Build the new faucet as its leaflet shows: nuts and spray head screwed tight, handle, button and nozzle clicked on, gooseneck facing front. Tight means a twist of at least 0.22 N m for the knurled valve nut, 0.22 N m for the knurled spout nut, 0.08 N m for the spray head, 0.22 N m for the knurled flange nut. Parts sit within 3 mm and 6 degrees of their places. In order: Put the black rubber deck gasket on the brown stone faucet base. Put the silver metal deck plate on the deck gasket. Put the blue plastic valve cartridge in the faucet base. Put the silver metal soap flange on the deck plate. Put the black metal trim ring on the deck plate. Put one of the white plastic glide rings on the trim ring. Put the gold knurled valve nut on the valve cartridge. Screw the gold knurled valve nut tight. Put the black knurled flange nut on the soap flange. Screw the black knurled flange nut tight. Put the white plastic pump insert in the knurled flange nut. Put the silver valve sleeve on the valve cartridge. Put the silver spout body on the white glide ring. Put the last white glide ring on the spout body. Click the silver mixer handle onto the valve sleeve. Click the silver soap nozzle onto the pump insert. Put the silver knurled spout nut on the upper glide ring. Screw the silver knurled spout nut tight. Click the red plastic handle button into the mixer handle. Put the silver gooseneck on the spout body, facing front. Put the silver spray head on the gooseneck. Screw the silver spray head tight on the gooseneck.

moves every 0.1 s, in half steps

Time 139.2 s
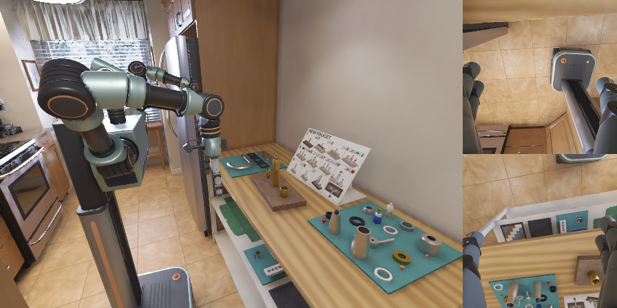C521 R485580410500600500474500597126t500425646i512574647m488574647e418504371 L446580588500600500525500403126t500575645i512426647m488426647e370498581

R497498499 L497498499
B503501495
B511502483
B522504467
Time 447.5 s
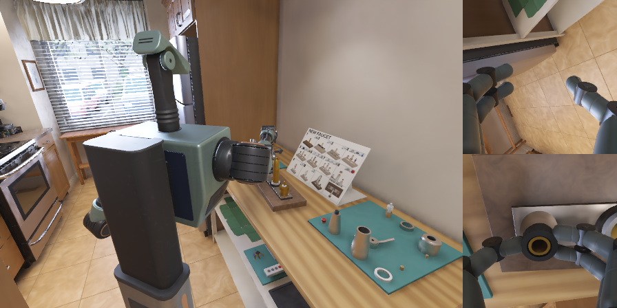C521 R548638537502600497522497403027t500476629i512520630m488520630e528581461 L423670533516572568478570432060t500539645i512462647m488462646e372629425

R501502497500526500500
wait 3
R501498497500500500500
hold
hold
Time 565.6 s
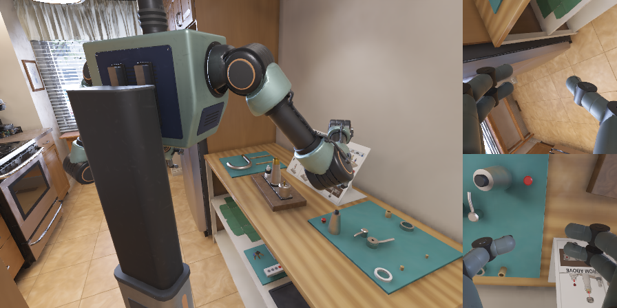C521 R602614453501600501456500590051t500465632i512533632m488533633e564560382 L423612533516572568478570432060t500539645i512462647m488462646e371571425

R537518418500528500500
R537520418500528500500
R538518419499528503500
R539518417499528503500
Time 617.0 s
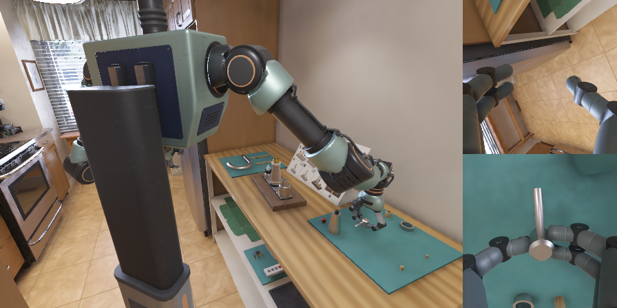C521 R622641425501600501461499592015t500483629i512515630m488515631e567555372 L423612533516572568478570432060t500539645i512462647m488462646e371571425

R486428534507504501500t500506498i500494497
R481430549505504502500
R476438562503504501500
R473448572
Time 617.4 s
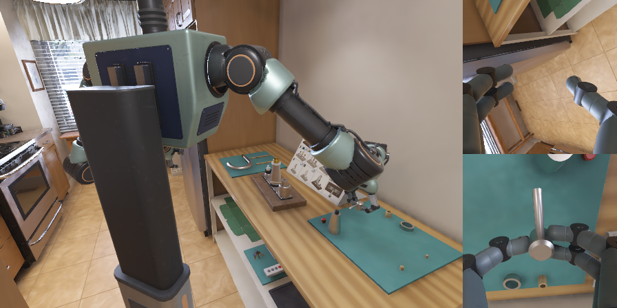C521 R618627435500600505464495593015t500482629i512515630m488515631e570552371 L423611533516572568478570432060t500539645i512462647m488462646e372571426

R472450574
R471450577500502500500
R471452572
R471452571500502500500
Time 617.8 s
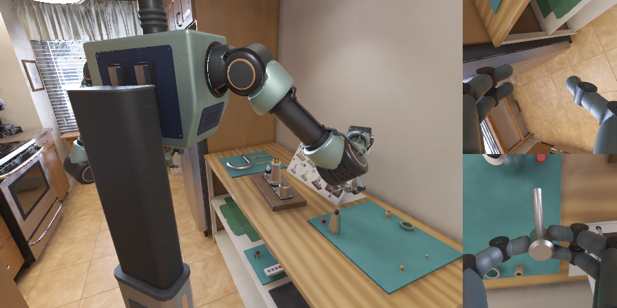C521 R614618449500600505465495594015t500482629i512515630m488515631e568556382 L423612533516572568478570432060t500539645i512462647m488462646e372571425

R469454571501502502500
R465460573500504500500
R459466573
R455468575502502499500
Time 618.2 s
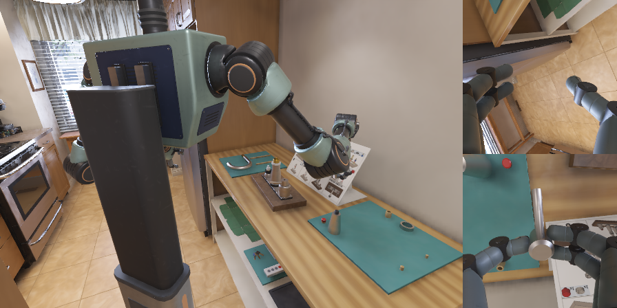C521 R606609466500600505467495594015t500482629i512515630m488515631e564559396 L423612533516572568478570432060t500539645i512462647m488462646e371571425

R455466575502502499500
R457468574500504500500
R459470573
R460470577500502500500
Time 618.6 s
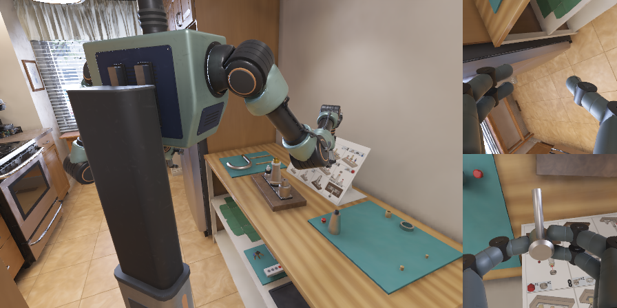C521 R599604480500600505469495595015t500482629i512515630m488515631e557560412 L423612533516572568478570432060t500539645i512462647m488462646e371571425

R462468576500502500500
R458468576
R452472572502504499500
R444472569
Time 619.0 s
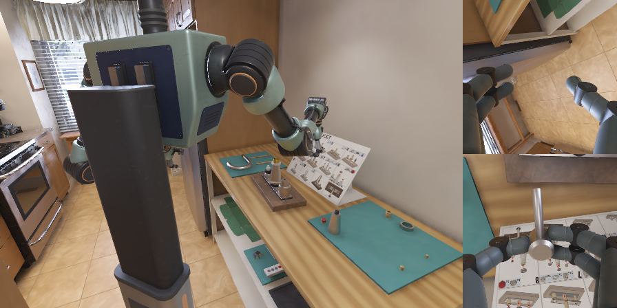C521 R590598497500600505470495595015t500482629i512515630m488515631e551556428 L423612533516572568478570432060t500539645i512462647m488462646e371571425

R441470561
R439466556500502500500
R438464554500504500500
R438462558500504500500
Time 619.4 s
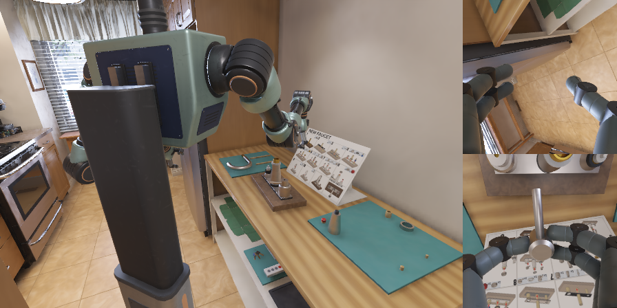C521 R576591512500600505473495596015t500482629i512515630m488515631e542551439 L423612533516572568478570432060t500539645i512462647m488462646e371571425

R440464559
R436466561500504500500
R438468558
R436468555502502499500
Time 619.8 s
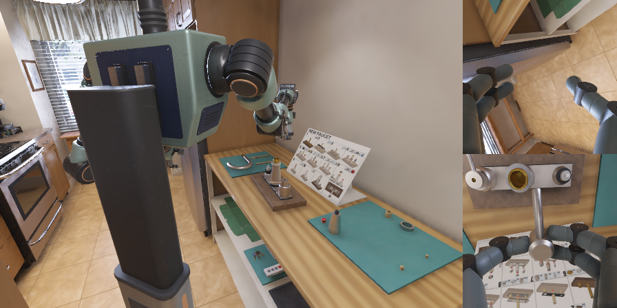C521 R564584525500600505475495597015t500482629i512515630m488515631e535543449 L423612533516572568478570432060t500539645i512462647m488462646e371571425

R434468551502502499500
R438474543
R446478537501502502500t500506498i500493496m500493496
R459484526501502502500
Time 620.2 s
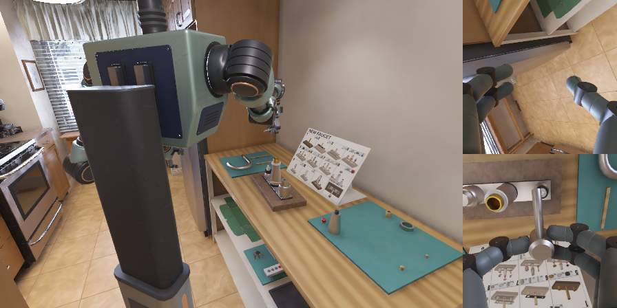C521 R551579535500600505476495597015t500482629i512515630m488515631e528535456 L423612533516572568478570432060t500539645i512462647m488462646e371571425

R470488517502502499500
R483492507
hold
hold
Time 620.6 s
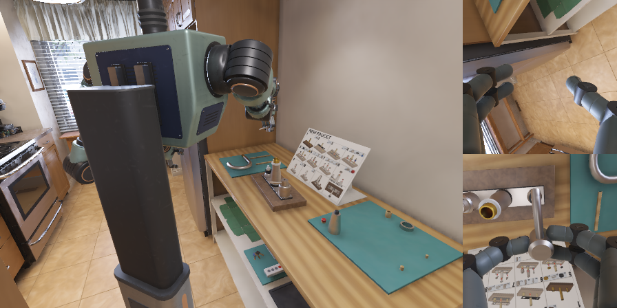C521 R547577538501600506477495597015t500482629i512514630m488515630e526532458 L423612533516572568478570432060t500539645i512462647m488462646e371571425

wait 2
R500498496
R500500496 L499500498
R500508496e503504503 L501508497e503512503
R500520496e503516503 L501520497e503524503
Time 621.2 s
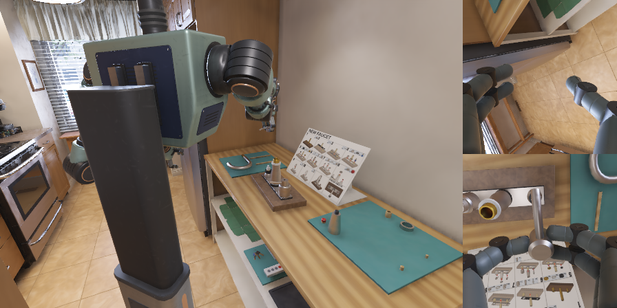C521 R547578538501600506477495597015t500482629i512514630m488515630e526533458 L423613533516572568478570432060t500539645i512462647m488462646e371571425

R500532496e503528503 L501532497e503536501
R501542497e503534501 L501540497e503542501
R501552497e503538501 L501550497e506546500
R500546496e503538501 L499548498e504544500
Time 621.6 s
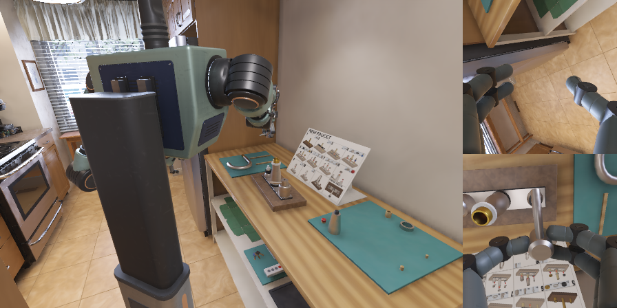C521 R547587538501600506477495597015t500482629i512514630m488515630e526541458 L423621533516572568478570432060t500539645i512462647m488462646e372579425

R500538496e501536502 L499538498e501542502
R498532496500500500500e502534504 L501534497e501540502
R498540496e502536504 L500540496e503544501
R500542496e503538501 L501542497e503544501
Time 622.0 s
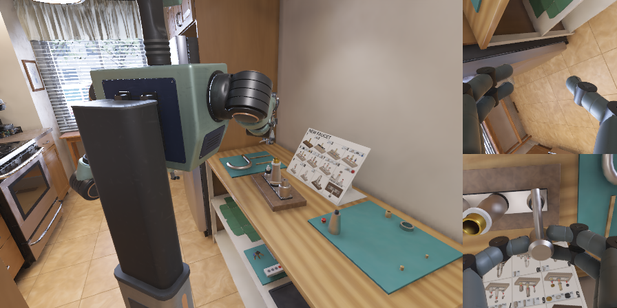C521 R547596537501600505477495597015t500482629i512514630m488515630e526549458 L423630533516572568478570432060t500539645i512462647m488462646e372588425

R501540497e503538501 L499538498e501544502
R501538497e503538501 L501538497e502544504
R501540497e501540502 L501540497e501544502
R500538496e501540502 L501540497e501544502
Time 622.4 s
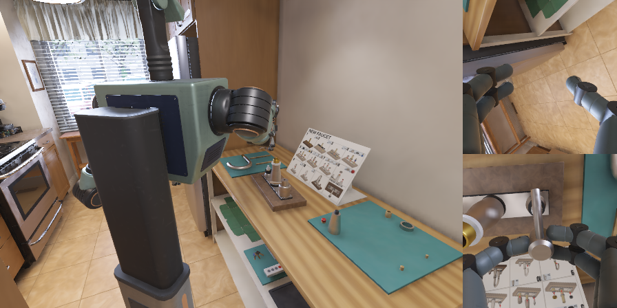C521 R547605538501600505477495597015t500482629i512514630m488515630e526558458 L423639533516572568478570432060t500539645i512462647m488462646e372597425

R500536496e501538502 L499538498e501542502
R498538496e501538502 L499538498e501542502
R499542498e501538502 L499540498e503544501
R499540498e503538501 L501538497e503544501
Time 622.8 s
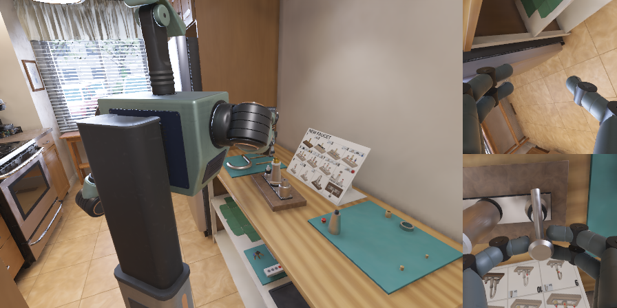C521 R547614538501600505477495597015t500482629i512514630m488515630e526567458 L423648533516572568478570432060t500539645i512462647m488462646e372606425

R501538497e503540501 L501540497e501544502
R500538496e503540501 L501540497e501544502
R500536496e503540501 L499538498e499544503
R501526497e502534504 L499526498e498540505
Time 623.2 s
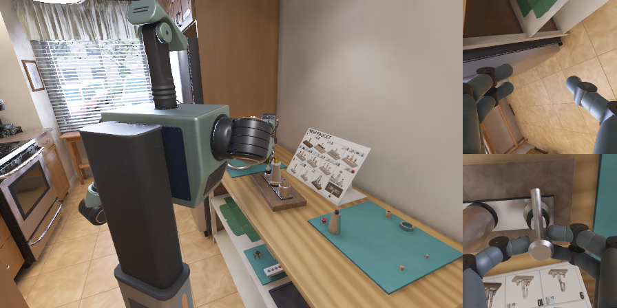C521 R547622537501600505477495597015t500482629i512514630m488515630e526576458 L423656533516572568478570432060t500539645i512462647m488462646e372615425

R501516497 L499516498
hold
hold
hold
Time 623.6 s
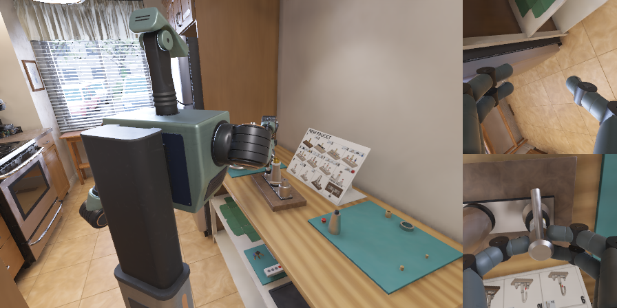C521 R547624538501600505477495597015t500482629i512514630m488515630e526579458 L423659533516572568478570432060t500539645i512462647m488462646e371617425

hold
L501498497
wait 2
R501500497500502500500
R501504497
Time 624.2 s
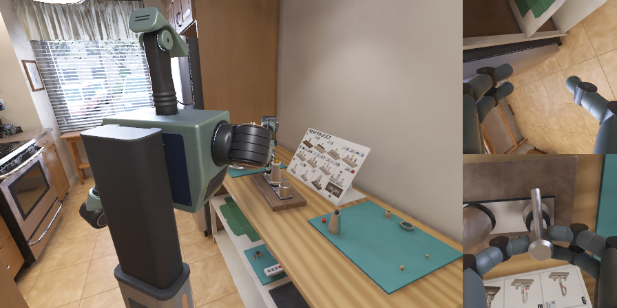C521 R547625538501600505478495597015t500482629i512514630m488515630e526579458 L423658533516572568478570432060t500539645i512462647m488462646e371618425

R501504497499502503500
R501504497499502503500
R501502497
R500502496500502500500
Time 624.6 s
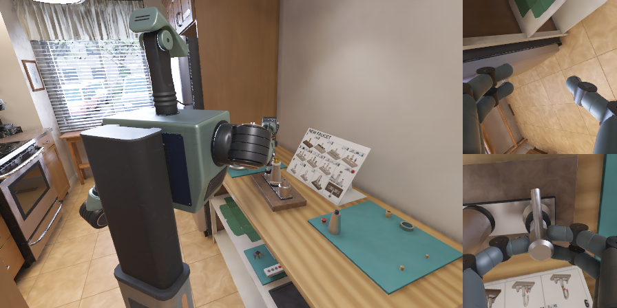C521 R547626538500600504479496598015t500482629i512514630m488515630e527578458 L423659533516572568478570432060t500539645i512462647m488462646e371618425

R498500496
R498500496
hold
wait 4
R502498495
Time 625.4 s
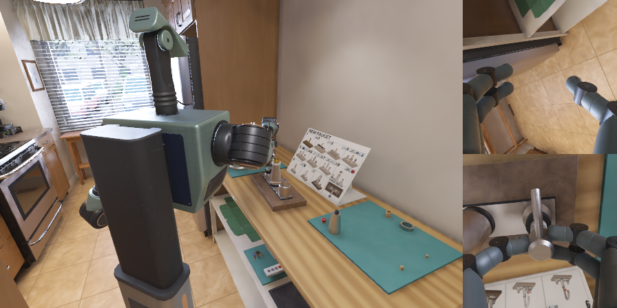C521 R547626538500600504480496598015t500482629i512514630m488515630e527578458 L423659533516572568478570432060t500539645i512462647m488462646e371618425

hold
hold
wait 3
R500500496
R500502496
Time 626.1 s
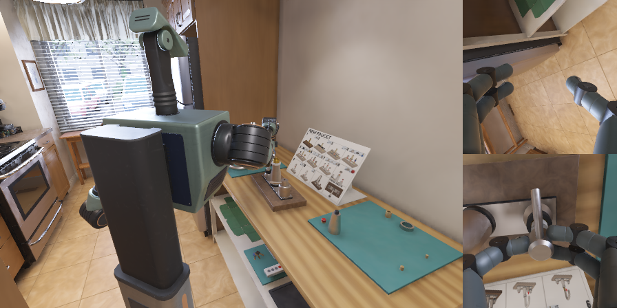C521 R547626537500600504480496598015t500482629i512514630m488515630e527579458 L423659533516572568478570432060t500539645i512462647m488462646e371618425

R500504496
R501504497
R500506496
R501504497
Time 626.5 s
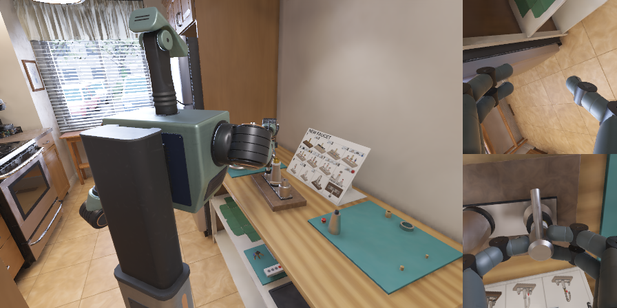C521 R547628537500600504480496598015t500482629i512514630m488515630e527579458 L423659533516572568478570432060t500539645i512462647m488462646e371618425

R500504496
R500504496
R500506496
R501508497
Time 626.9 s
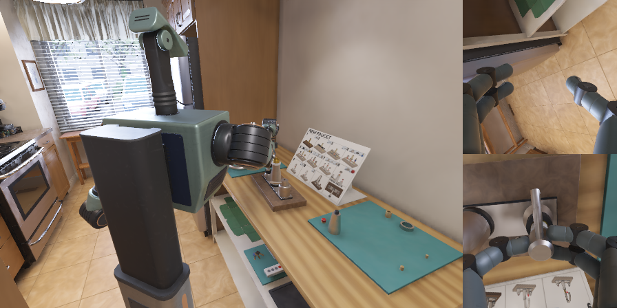C521 R547628537500600505480496598015t500482629i512514630m488515630e527579458 L423659533516572568478570432060t500539645i512462647m488462646e371618425

R501508497
R500506496
R500508496
R500498496
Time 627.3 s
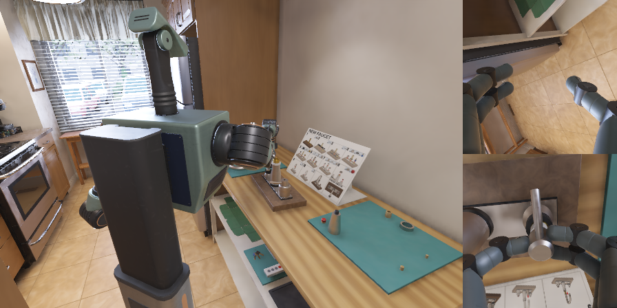C521 R547629537500600505480495598015t500482629i512514630m488515630e527579458 L423659533516572568478570432060t500539645i512462647m488462646e371618425

hold
hold
hold
hold
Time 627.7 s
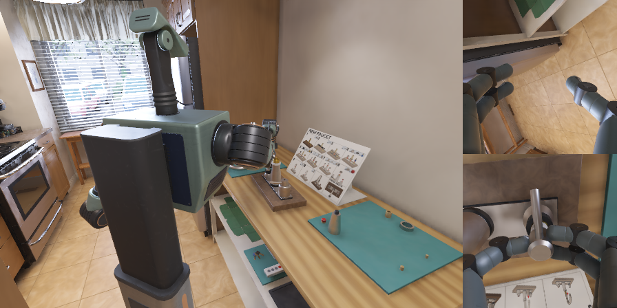C521 R547629537500600504480496598015t500482629i512514630m488515630e527579458 L423659533516572568478570432060t500539645i512462647m488462646e371618425

hold
hold
Rt500508497i500493496m500492496
hold
R501500497i500492496
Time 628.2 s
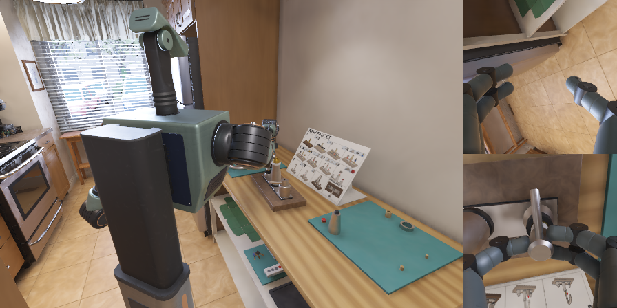C521 R547629537500600504480496598015t500482629i512514630m488515630e527579458 L423659533516572568478570432060t500539645i512462647m488462646e371618425

hold
R501502497
hold
R500504496
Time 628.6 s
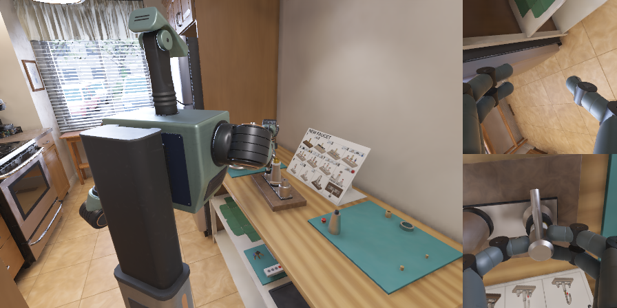C521 R547629537500600504480496598015t500482629i512514630m488515630e527579458 L423659533516572568478570432060t500539645i512462647m488462646e371618425

hold
R501506497
R499508498
hold
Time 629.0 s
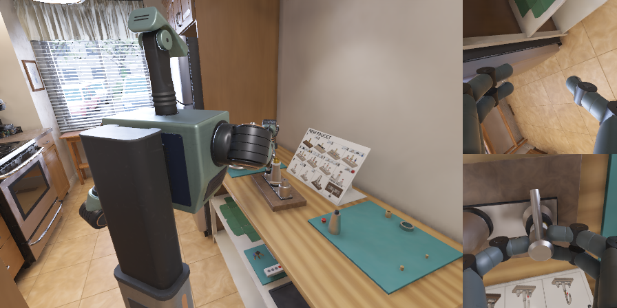C521 R547629537500600505480495598015t500482629i512514630m488515630e527579458 L423658533516572568478570432060t500539645i512462647m488462646e371618425

R501510497
hold
R502498499
R501498497
hold
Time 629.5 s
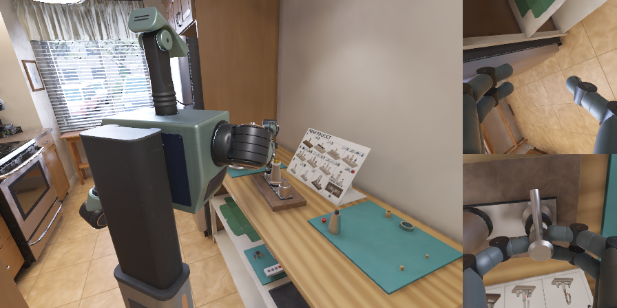C521 R547629538500600504480496598015t500482629i512514630m488515630e527578458 L423659533516572568478570432060t500539645i512462647m488462646e372618425

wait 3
Rt500509496i500492495m500491495
Rt500511494i500490494m500490494
Rm500489494
R498500496
R498502496
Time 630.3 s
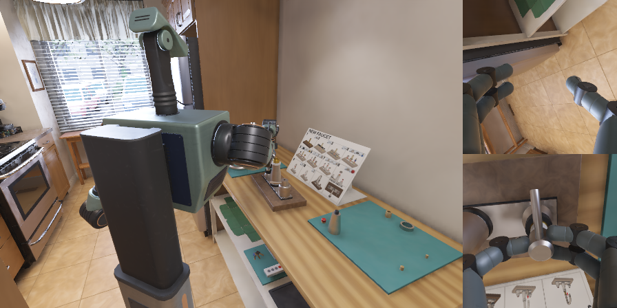C521 R547629538500600504480496598015t500482629i512514630m488515630e527579458 L423659533516572568478570432060t500539645i512462647m488462646e371618425

hold
R498504496
R500506496
hold
R500508496
R500510496
hold
R500512496
hold
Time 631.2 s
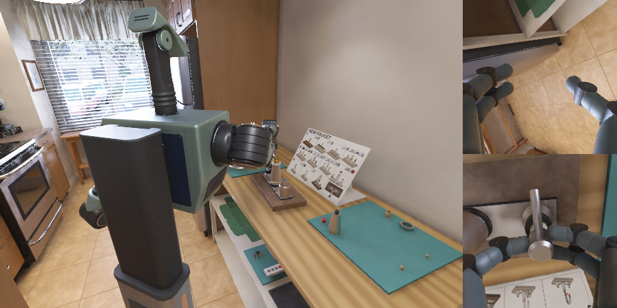C521 R547629538500600505480495598015t500482629i512514630m488515630e527579458 L423659533516572568478570432060t500539645i512462647m488462646e372618425

R500514496
R500512496
R500512496
hold
R500512496
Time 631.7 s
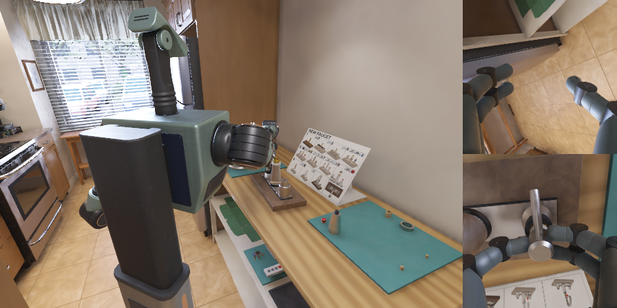C521 R547630538500600505480495598015t500482629i512514629m488515630e527579458 L423658533516572568478570432060t500539645i512462647m488462646e372618425

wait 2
R500510496
R500508496t500509496i500493496m500492496
Rt500503499i500497499m500497499
R500506496t500499500i500501500m500501500
Rt500498500i500502500m500502500
Rt500496500i500504500m500503500
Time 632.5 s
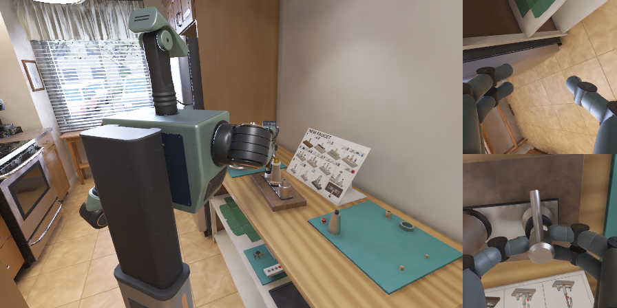C521 R547631537500600504480496598018t500481629i512515629m488516630e527579458 L423659533516572568478570432060t500539645i512462647m488462646e372618425

Rt500495500i500505500m500504500
R501498497t500491501i500509500m500509500
Rt500494501i500508501m500508501
hold
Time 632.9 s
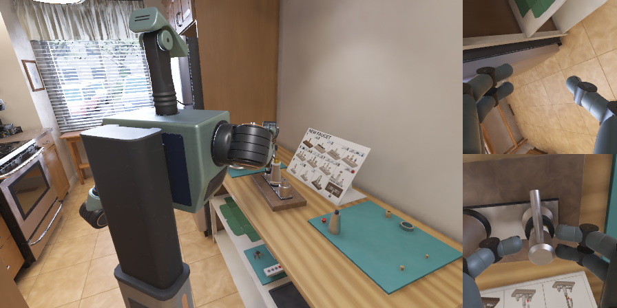C521 R547632537500600504480496598034t500473630i512524630m488524630e527579458 L423658533516572568478570432060t500539645i512462647m488462646e371618425

Ri500503501
hold
hold
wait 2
R501476497
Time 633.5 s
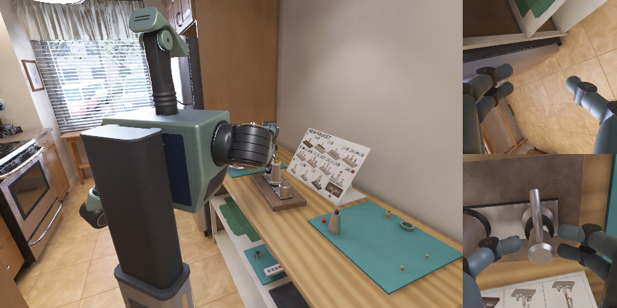C521 R547632538500600504480496598036t500472630i512525631m488526631e527579458 L423659533516572568478570432060t500539645i512462647m488462646e371618425

R501454497
R506434500502500499500
R513432501504498498500t500499500i500502500m500502500
R541446511508496494500
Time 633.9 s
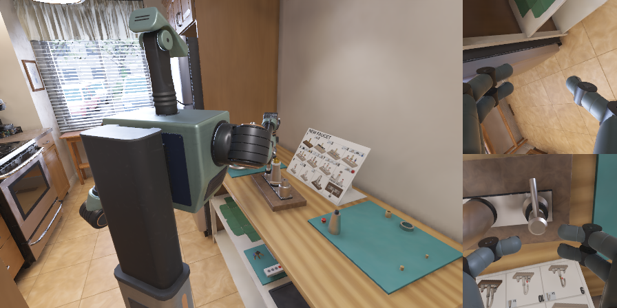C521 R550619538501600507479494597037t500472630i512526631m488526631e528576459 L423659533516572568478570432060t500539645i512462647m488462646e371618425

R567468516513494490500t500498500i500503500m500503500
R581484503515494489500
R582492483511494491500t500498500i500502500m500502500
R576496458508494494500
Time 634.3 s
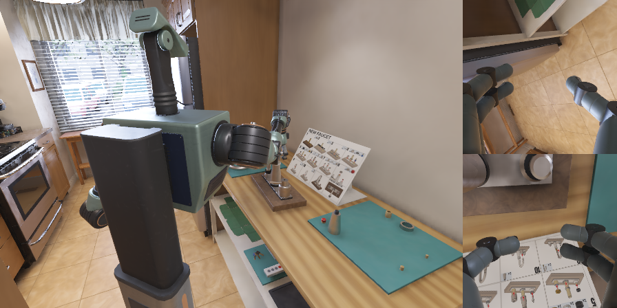C521 R566615538507599515474487596042t500470630i512529631m488529631e535576457 L423659533516572568478570432060t500539645i512462647m488462646e371618425

R570498443505494496500t500498500i500502500m500502500
R568502435503496497500
R568502433501496497500t500498500i500502500
R561504427501494497500t500499500
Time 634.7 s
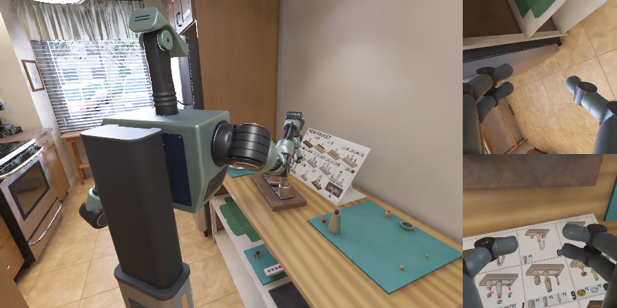C521 R580616525509598518470485594045t500468630i512530631m488530631e542586449 L423659533516572568478570432060t500539645i512462647m488462646e371618425

R553506424501494497500t500499500m500501500
R546510418502494495500t500499500i500501500
R544508417502494495500i500501500m500502500
R542508418502494495500t500499500
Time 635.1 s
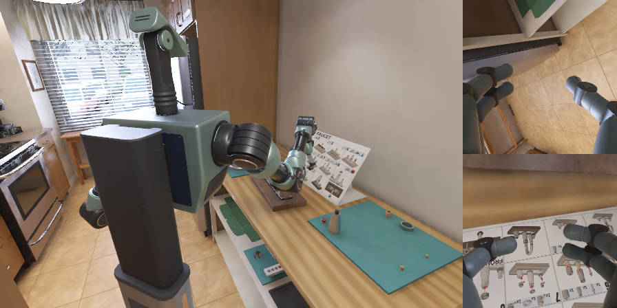C521 R590618509511597520465485593047t500467630i512531631m488531631e550596436 L423659533516572568478570432060t500539645i512462647m488462646e371618425

R544506419501494497500t500498501i500502501m500502501
R544508419501492497500
R546506418500492496500t500499501i500501501
R545502421498492494500
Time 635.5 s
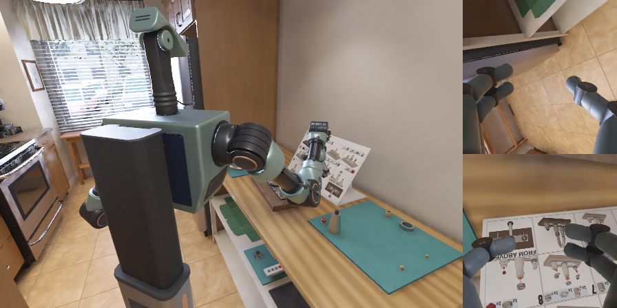C521 R599620492513597522460485590050t500466631i512533632m488533632e559601419 L423658533516572568478570432060t500539645i512462647m488462646e371618425

R548498422496488495500
R548496422493486494500
R548496422491486495500
R546494423491486495500
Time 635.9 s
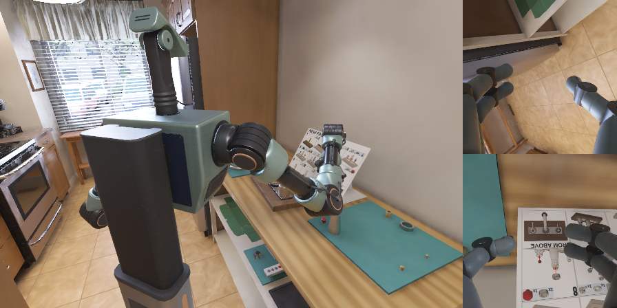C521 R608619478515597519452490587050t500466631i512533632m488533632e570599403 L423658533516572568478570432060t500539645i512462647m488462646e371618425

R548494422491486495500
R548494422491484495500
R549494424491484495500
R549492424491486495500
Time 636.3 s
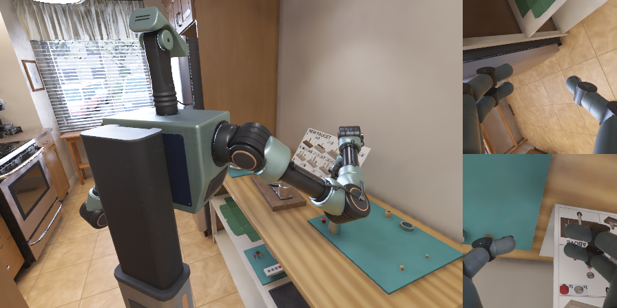C521 R620618460517598514441499581050t500466631i512533632m488533632e578590386 L423658533516572568478570432060t500539645i512462647m488462646e371618425

R551492425491486495500
R557490433492486497500
R564488445493486499500
R575486456493486503500
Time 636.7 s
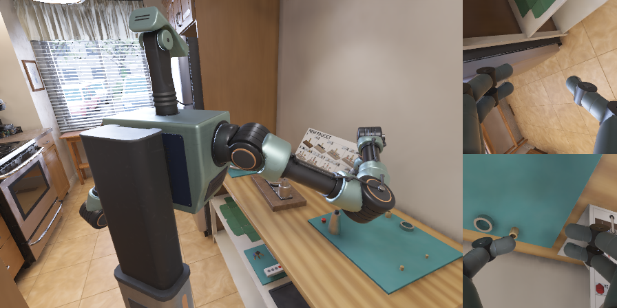C521 R633617447517598510433504574050t500466631i512533632m488533632e584579374 L423658533516572568478570432060t500539645i512462647m488462646e372618425

R582484462493486505500
R585482465493486503500
R582482464493486503500
R579484465493486503500
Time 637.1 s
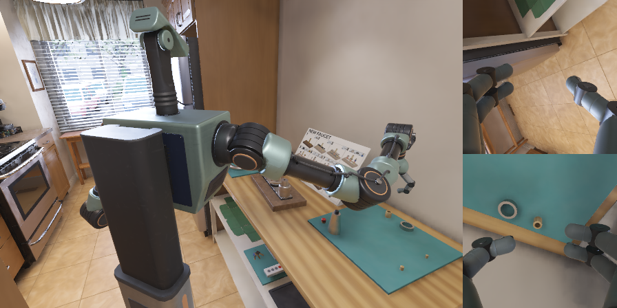C521 R650614440512599507426504567050t500466631i512533632m488533632e586576382 L423658533516572568478570432060t500539645i512462647m488462646e372618425

R580484463493486503500
R574486465492488501500
R564486471494490500500
R546488481496492500500
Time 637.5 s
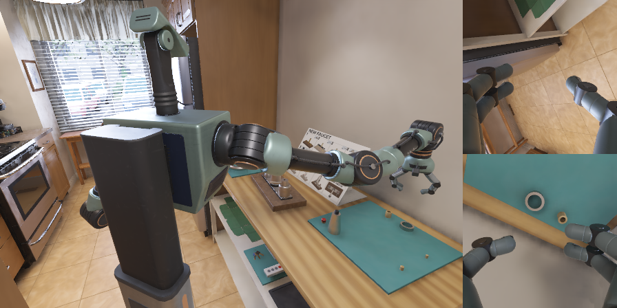C521 R665612433509600504420504560050t500466631i512533632m488533632e588568397 L423658533516572568478570432060t500539645i512462647m488462646e372618425

R533488484496494500500
R516492491
hold
hold
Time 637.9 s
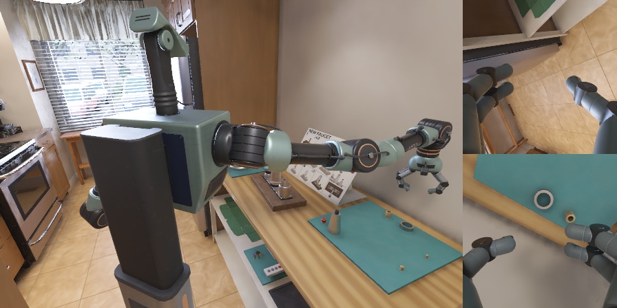C521 R669611431508600503419505558050t500466631i512533632m488533632e589561403 L423658533516572568478570432060t500539645i512462647m488462646e372618425

hold
hold
hold
R494496502
hold
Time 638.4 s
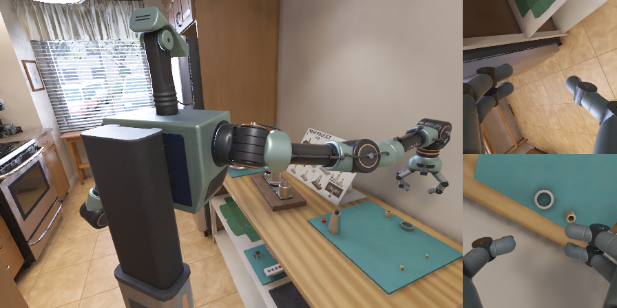C521 R669611432509600503419505558050t500466631i512533632m488533632e589561403 L423658533516572568478570432060t500539645i512462647m488462646e372618425

hold
hold
R495500498 L497502499
R495508498e501512502 L497510499e501512502
